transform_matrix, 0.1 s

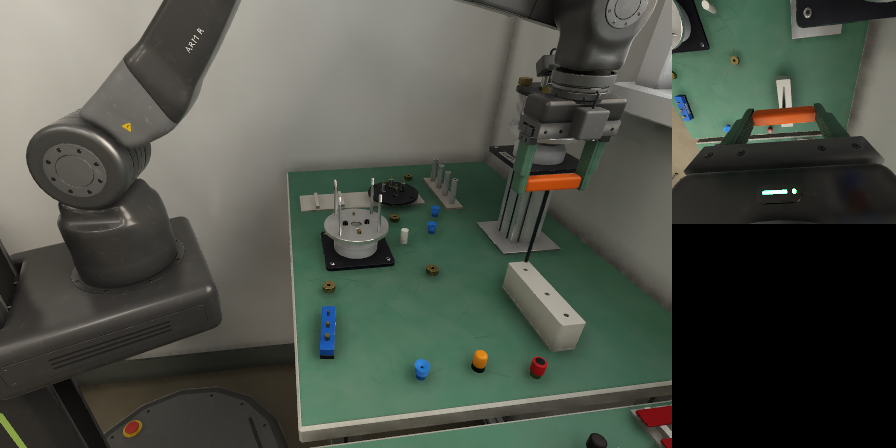R 628 -303 1025, 0 1 -100, 94 -35 0, 84. Base. Camera 119 -612 1259, 40 76 -51, 88 -47 -1
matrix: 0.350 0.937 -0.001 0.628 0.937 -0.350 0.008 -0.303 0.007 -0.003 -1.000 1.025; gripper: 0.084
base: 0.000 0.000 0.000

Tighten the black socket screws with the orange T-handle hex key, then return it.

matrix: 0.351 0.936 -0.001 0.628 0.936 -0.351 0.008 -0.303 0.007 -0.003 -1.000 1.023; gripper: 0.074
